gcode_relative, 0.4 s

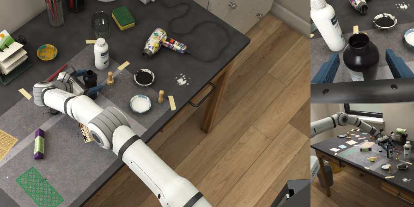R 384 -667 853, -68 -56 -48, -64 77 -1, 80. Camera 326 415 2415, -9 -53 -84, -100 7 6

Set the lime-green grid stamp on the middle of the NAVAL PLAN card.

G91 G1 X38.2 Y42.9 Z25.3 A7.5 B-9.4 C-1.5 S79.8
